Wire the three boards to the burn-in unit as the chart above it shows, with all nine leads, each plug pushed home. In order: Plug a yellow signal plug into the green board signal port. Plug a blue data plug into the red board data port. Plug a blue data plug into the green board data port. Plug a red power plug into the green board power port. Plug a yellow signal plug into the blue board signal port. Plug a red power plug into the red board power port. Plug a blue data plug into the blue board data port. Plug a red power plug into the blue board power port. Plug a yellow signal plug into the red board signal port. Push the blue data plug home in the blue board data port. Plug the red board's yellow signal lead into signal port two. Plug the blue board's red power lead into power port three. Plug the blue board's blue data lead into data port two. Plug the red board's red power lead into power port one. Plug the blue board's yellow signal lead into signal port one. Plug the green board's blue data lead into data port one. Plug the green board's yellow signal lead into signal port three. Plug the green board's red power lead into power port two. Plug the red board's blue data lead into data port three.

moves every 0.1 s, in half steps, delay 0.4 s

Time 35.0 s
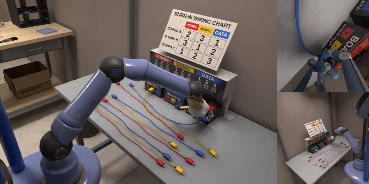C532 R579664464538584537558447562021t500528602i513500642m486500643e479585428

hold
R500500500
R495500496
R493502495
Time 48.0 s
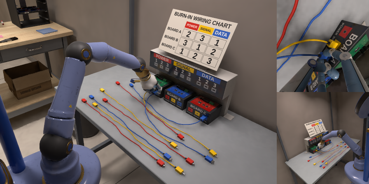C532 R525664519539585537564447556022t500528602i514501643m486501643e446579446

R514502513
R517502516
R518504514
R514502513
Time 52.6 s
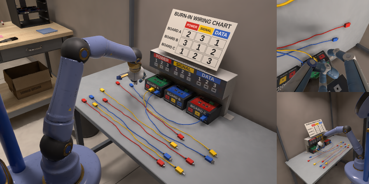C532 R498650524503585553506447585034t500528603i520512646m480511646e448570431

R462510549500464500500
R464514548502464501500
R465520546502464501500
R465524546500464500500
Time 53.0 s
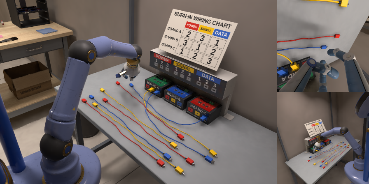C532 R489650534489585552483447583034t500529603i520512646m480511646e452575437

R468526543500468500500
R473524536502472501500
R478518525502478501500
R483514519502484501500
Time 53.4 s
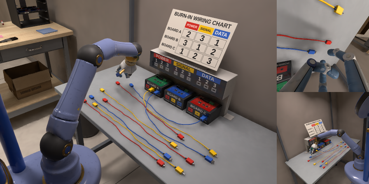C532 R481653544475585547461447576034t500528603i520512646m480511646e457582446

R489510515502488501500
R493506510500492500500
hold
R497500501
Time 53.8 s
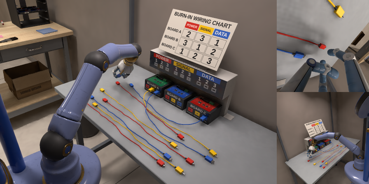C532 R475658552466585540446447566034t500528603i520512646m480511646e460592455

hold
hold
hold
R500508500500504500500
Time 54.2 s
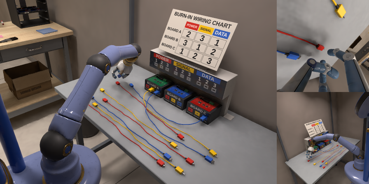C532 R473660554464585538442447562034t500529603i520512646m480511646e461595457

R499518497500510500500
R497530497500518500500
R495536496501522498500
R497538497501518498500
R499530497e491498501
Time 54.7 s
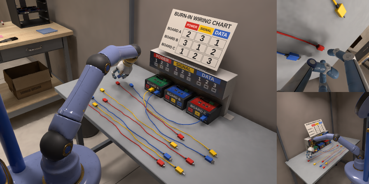C532 R473661554464585539444447563034t500528603i520512646m480511646e461595457

R501520498e496502505
R501512498500500500500e498502504
R500504500
R500502500
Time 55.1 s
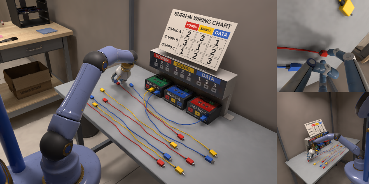C532 R472669554470585544452447570034t500529603i520512646m480511646e458592456

hold
hold
Ri493496501m507496501
Ri486492493m514492493
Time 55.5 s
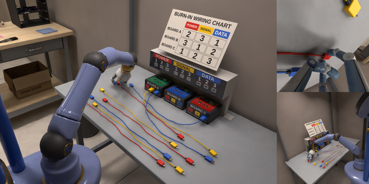C532 R472671553470585544452447570034t500529603i520512646m480511646e458592456

Ri486492493m514492493
Ri486492492m514492492
Ri484496492m516496492
Ri484498492m517498492
Rm516500492
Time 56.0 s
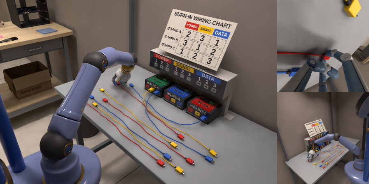C532 R472671553470585544452447570025t500528603i515507645m485507645e458592456

Rt500500499
Rt500500498m516499492
hold
hold
R501490498
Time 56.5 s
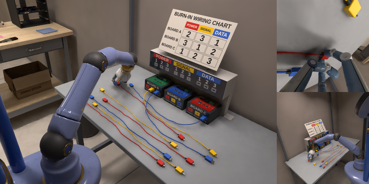C532 R472671553470585544452447570023t500528603i514504644m486504644e458592456

R502480496500502500500
R505462489500512500500
R508446482500520500500
R510440476500528500500
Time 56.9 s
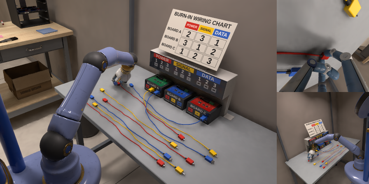C532 R472671553470585544452447570023t500528601i514504644m486504643e458592456

R513446475500534500500
R514458471500538500500
R518468469502538501500
R525480463500538500500
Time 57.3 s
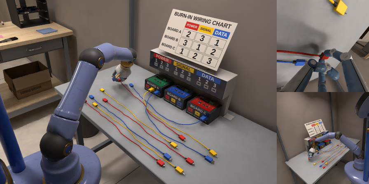C532 R474662551475585547460447574023t500528601i514504644m486504643e456587452

R530490456500538500500
R531498453501538498500
R533502453501538498500
R533504453500538500500
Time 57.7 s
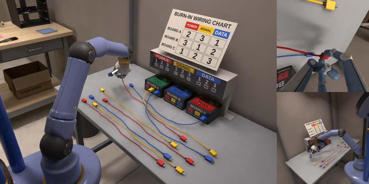C532 R479653543490584553485446583023t500528601i514504644m486504643e448576442

R535506454500536500500
R534506456500538500500
R532506461498538499500
R532510470498538499500
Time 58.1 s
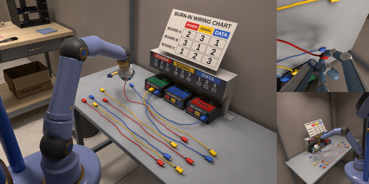C532 R485654535504584554506445584023t500528601i514504644m486504643e444572436

R533514479501538498500
R532520492501538498500
R531524505500536500500
R530528515500534500500
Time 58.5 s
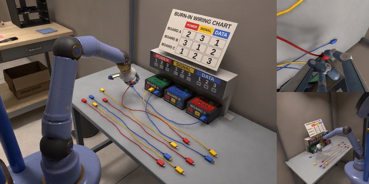C532 R494655525520584551531445578023t500528601i514504644m486504643e439569432

R526528520501532498500
R519524521501526498500
R514518517501520498500
R510512511501512498500
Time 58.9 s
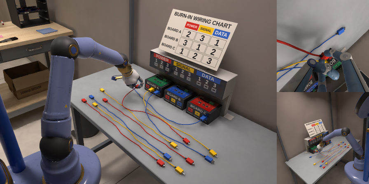C532 R500660525532584545549445568023t500528601i514504644m486504643e436571437

R506508507501506498500
R503504503500504500500
R501500503500502500500
R500500500
